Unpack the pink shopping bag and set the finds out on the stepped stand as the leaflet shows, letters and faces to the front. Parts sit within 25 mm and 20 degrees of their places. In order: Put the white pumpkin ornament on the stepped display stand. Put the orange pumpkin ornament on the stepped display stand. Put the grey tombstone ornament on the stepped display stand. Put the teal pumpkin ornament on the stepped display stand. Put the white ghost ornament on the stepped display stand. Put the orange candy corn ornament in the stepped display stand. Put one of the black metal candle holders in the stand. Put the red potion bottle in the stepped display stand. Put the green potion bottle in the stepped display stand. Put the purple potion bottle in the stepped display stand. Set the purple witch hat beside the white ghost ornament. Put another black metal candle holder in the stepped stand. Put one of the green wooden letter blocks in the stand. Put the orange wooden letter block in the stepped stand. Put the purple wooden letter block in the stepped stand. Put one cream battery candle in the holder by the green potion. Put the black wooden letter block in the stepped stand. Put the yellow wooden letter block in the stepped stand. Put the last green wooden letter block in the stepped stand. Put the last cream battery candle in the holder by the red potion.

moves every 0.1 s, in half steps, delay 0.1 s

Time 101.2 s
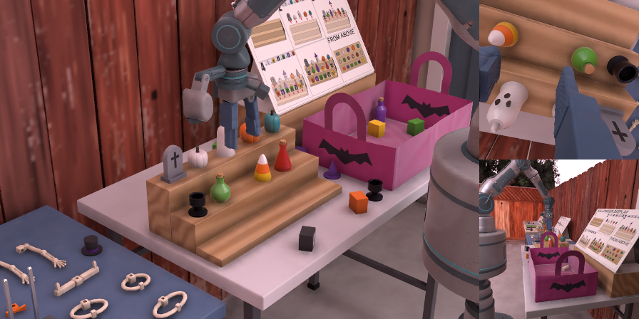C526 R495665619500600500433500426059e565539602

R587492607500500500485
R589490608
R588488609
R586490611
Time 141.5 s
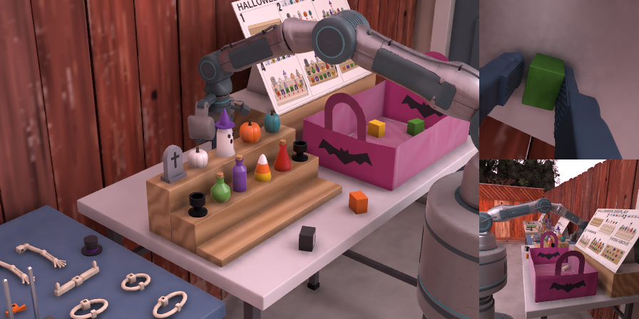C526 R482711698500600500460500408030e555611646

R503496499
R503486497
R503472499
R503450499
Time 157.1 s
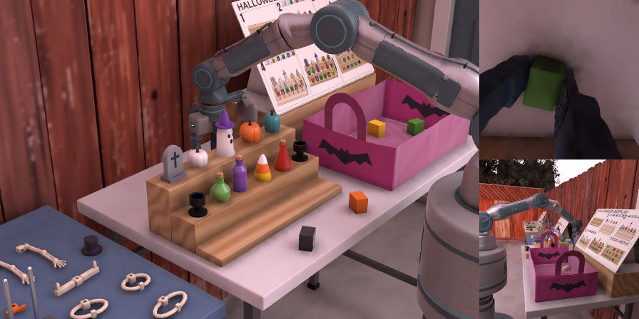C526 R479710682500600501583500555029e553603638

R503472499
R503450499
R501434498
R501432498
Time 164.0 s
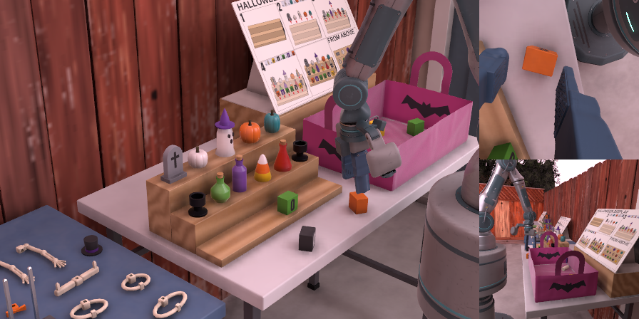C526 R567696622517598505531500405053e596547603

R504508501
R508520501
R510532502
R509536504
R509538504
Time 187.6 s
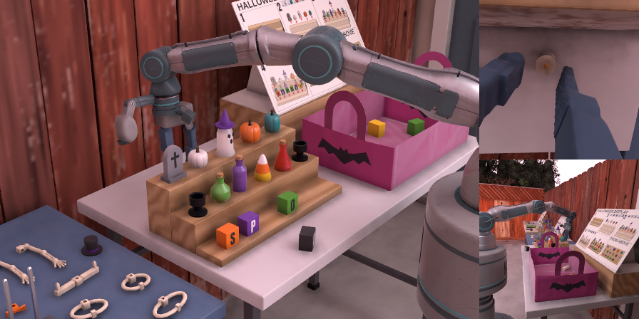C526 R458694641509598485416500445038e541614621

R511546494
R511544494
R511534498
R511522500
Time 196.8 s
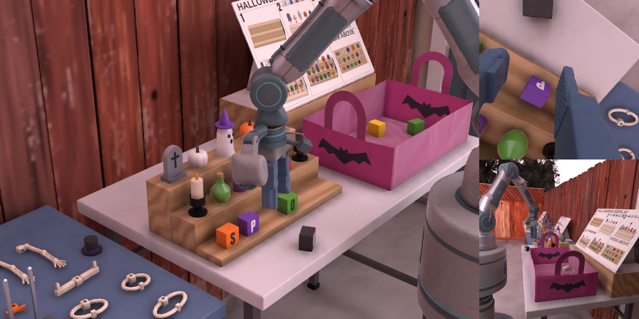C526 R515687584502600497459498409052e581554588

R568542492503478503500
R548528493502484501500
R534518496502490501500
R520508497502494501500
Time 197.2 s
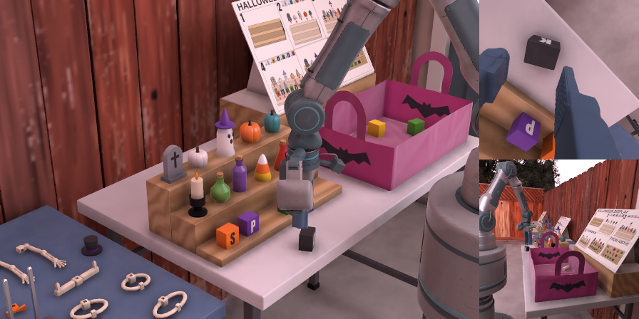C526 R530697583500600499476500403052e583553586

R513502499
hold
R503498499
hold
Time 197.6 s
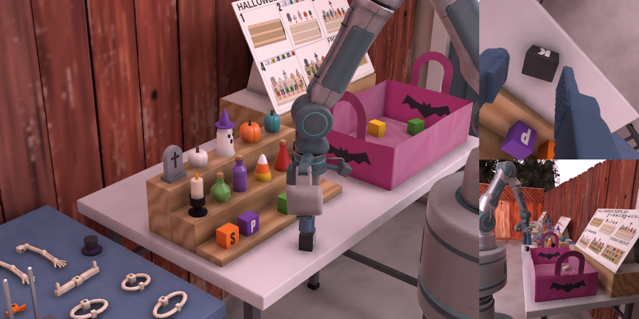C526 R532698582500600500478500402052e583553586

hold
hold
hold
R502498501
R499498502
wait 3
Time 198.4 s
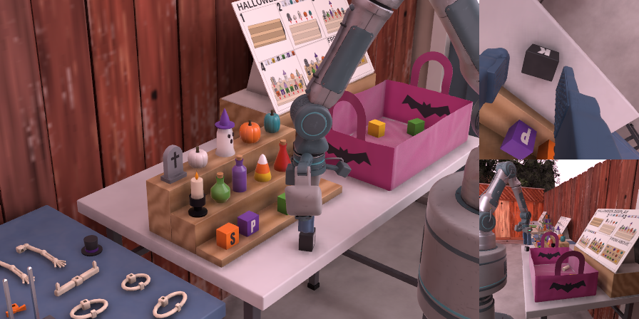C526 R532698582500600500478500402052e582553586

R502508501
R502520501500502500500
R501532503
R503536503
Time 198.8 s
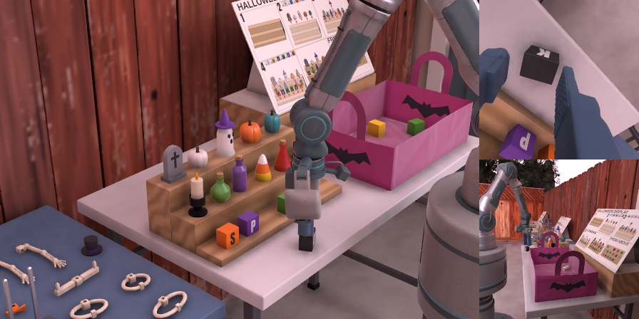C526 R532701582500600500477500403052e581554586

R502538501
R503534499
R504524501
R504514506
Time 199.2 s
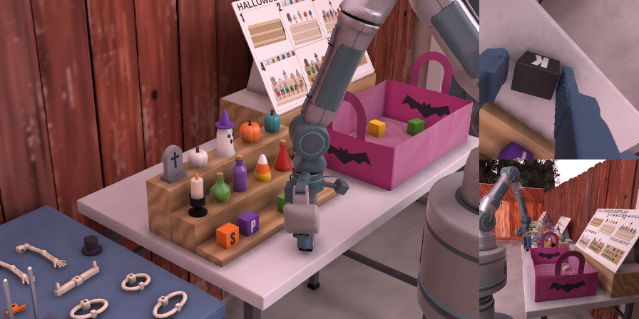C526 R532709582501600500477500403052e574559585

R504506506
hold
hold
R502498501499500502476
hold
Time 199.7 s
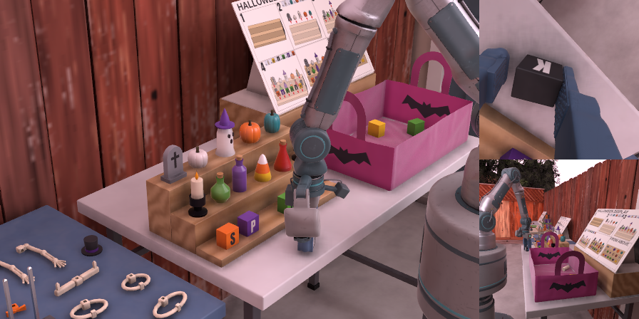C526 R532711583500600500477500403052e572560586

hold
hold
hold
hold
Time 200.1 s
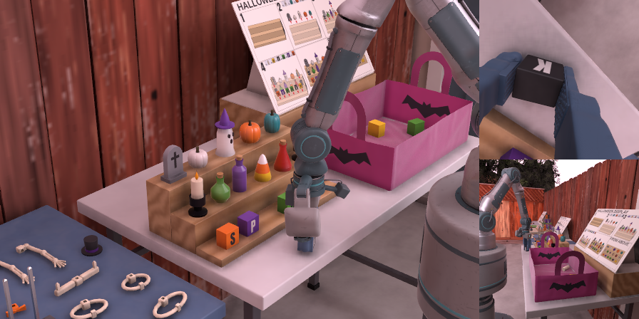C526 R532711583500600500477500403039e572560586

R502494501
R502486501
R502472501
R503454499
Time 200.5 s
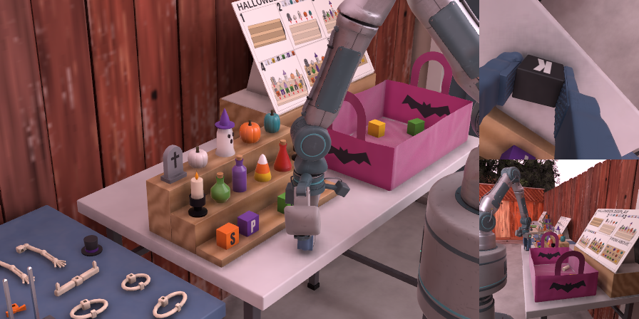C526 R532709583500600500477500403038e573559586

R503438499
R502438501
R502450501
R502472501
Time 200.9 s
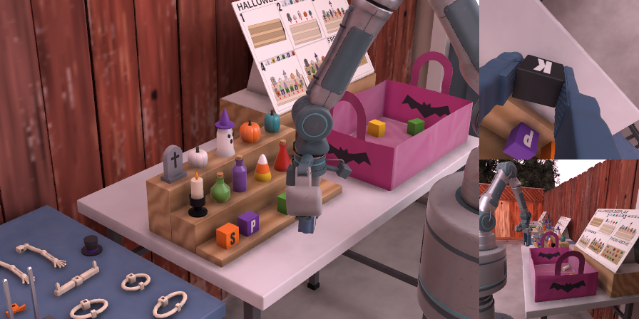C526 R532698583499600500477500403038e582553586

R502488501
hold
hold
R501494513500504500500
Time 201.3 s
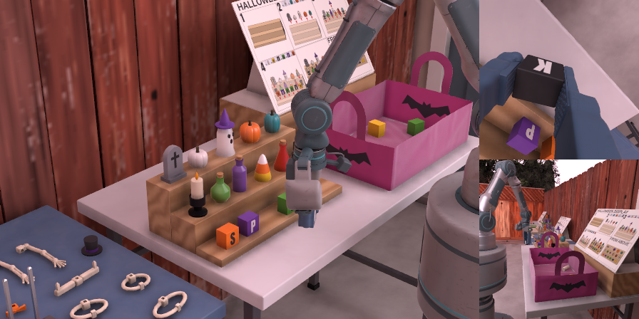C526 R532696583500600500477500403038e585552587

R500492528500508500500
R499488551500516500500
R500484573500522500500
R500476594502530501500
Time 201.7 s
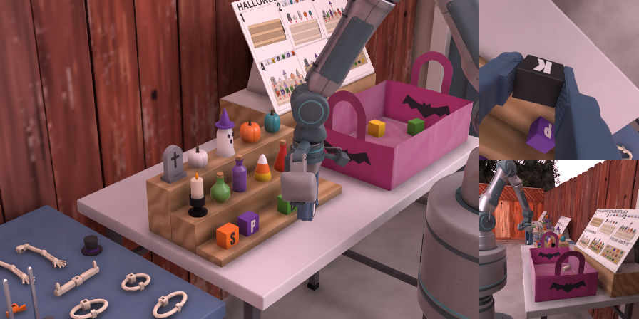C526 R532694591500600500469500405038e585551589

R499472607502534501500
R499476613503536499500
R501482614503536499500
R500496601503530499500
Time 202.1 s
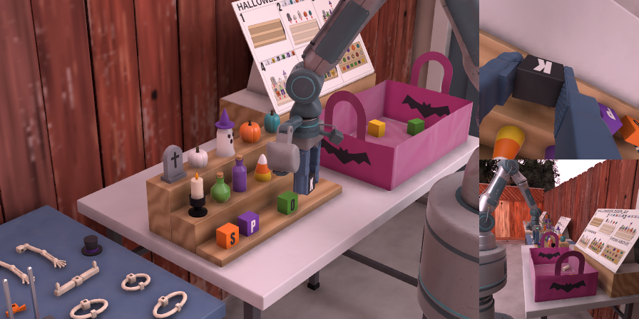C526 R531690613500600499447499415038e588550599

R501512580502524501500
R499532551502516501500
R499542530502510501500
R501540513
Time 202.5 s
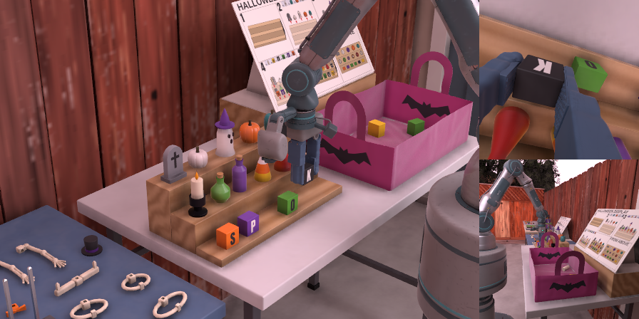C526 R531694628500600499435499424038e586553607

R503530503
R504518500502500501500
R504510500
hold
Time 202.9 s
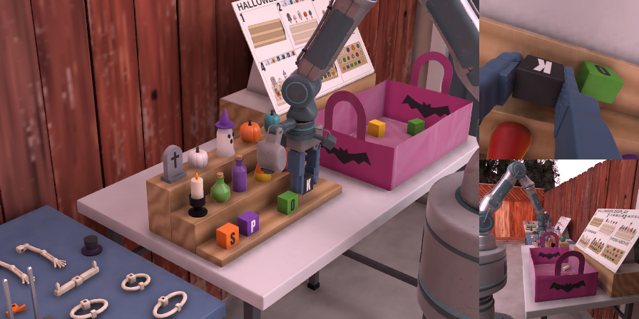C526 R531700629500600500434500425038e581556610

hold
hold
R503508499
R503518499
R502524501
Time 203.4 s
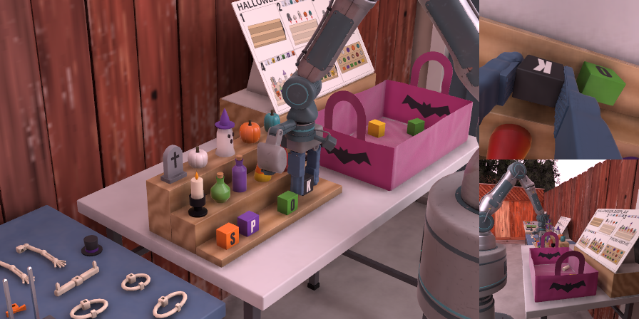C526 R531701629500600500434500425038e580557610

R502522501
R502514501
R503506499500500500515
R503502499
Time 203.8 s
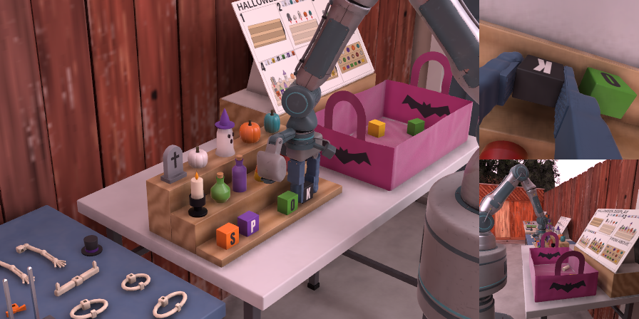C526 R531706629500600500434500425038e577559611

hold
hold
hold
hold
R499484497
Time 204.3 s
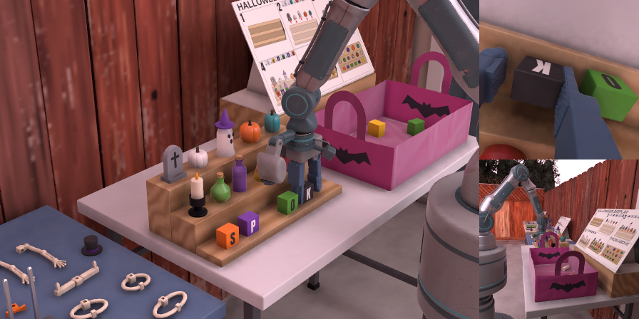C526 R531707629500600500434500425054e576560611

R498468495
R500442496
R502420501500498500500
R508400512500494500500
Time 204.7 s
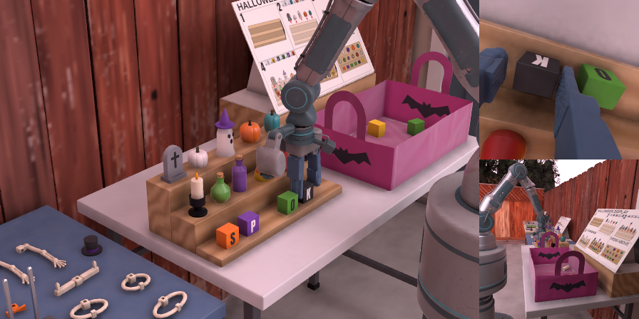C526 R531701628500600500434500425054e580557609

R515390523500490500500
R524386537500486500500
R532390549500480500500
R540394558498476499500
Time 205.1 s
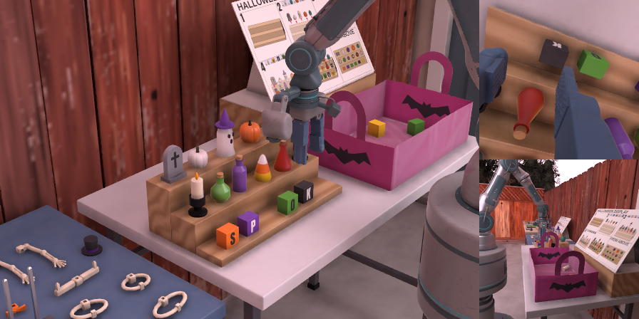C526 R533679632499600501439500421054e596548606

R544398564499474497500
R547406572501472498500
R551418578501470498503
R561438586501468498500
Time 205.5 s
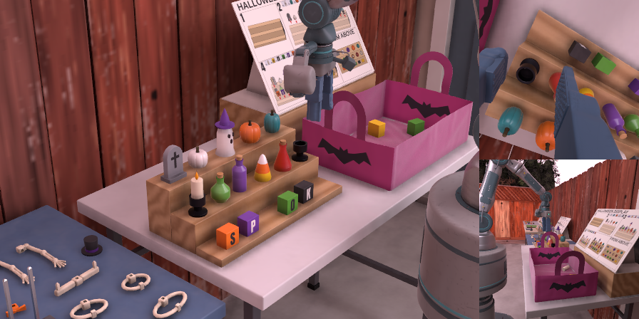C526 R542658645499600500454499411054e611543604

R566458594501464498500
R570480602501460498497
R572498607503458497500
R575510611503458497500
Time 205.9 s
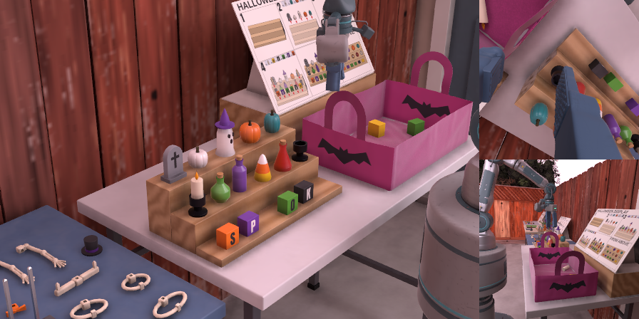C526 R554648664499600499479499402057e617542606

R576514613503458499500
R574520613503458499500
R573526610503458499500
R570532607503458497500
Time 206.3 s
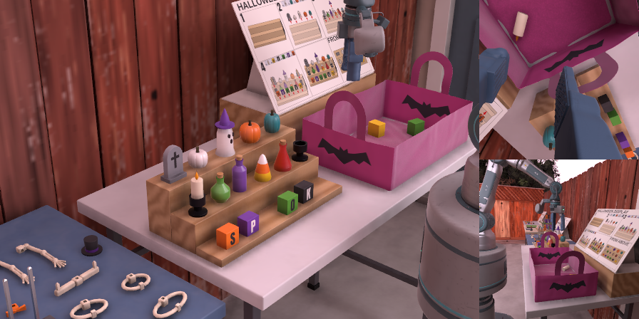C526 R569651687499600499509499400052e617544616

R571536605503458497500
R572540603503458499500
R572542603503460499500
R569546600503462499500
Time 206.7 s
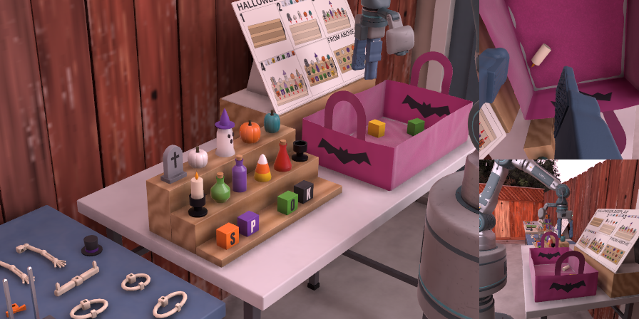C526 R584658709499600499538500408052e617550631

R563552591503462499500
R552564576503468499500
R541578561503476499500
R526592538503484499500
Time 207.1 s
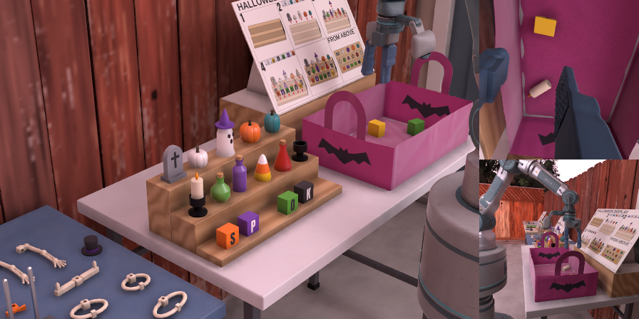C526 R596669728499600499561500421052e619558647

R514600520503492499500
R504594506
R502580501
R503558499503500499500
